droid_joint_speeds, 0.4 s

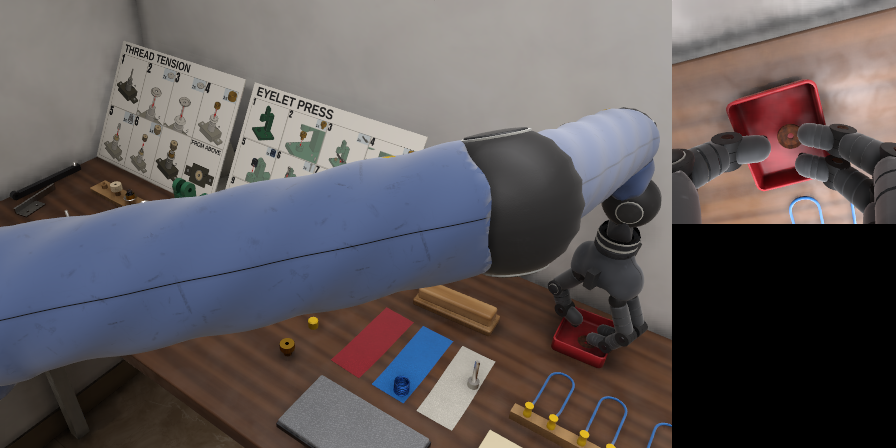R joints 101 43 -126 55 -71 22 -152, 919 -632 28, 0 0 -100, -26 -97 0, 22, tips 0 -24 159, 15 21 160, -15 22 160. Torso joints 633. Base. Camera 103 -750 763, 63 51 -58, 63 -78 0

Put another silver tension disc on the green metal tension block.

[0.05, 0.01, 0.00, 0.02, -0.04, 0.00, -0.01, 0.85, 0.000, 0.000, 0.000, 0.000, 0.000, 0.000, 0.000, 0.000, 0.000, 0.000, 0.000, 0.000, 0.000]
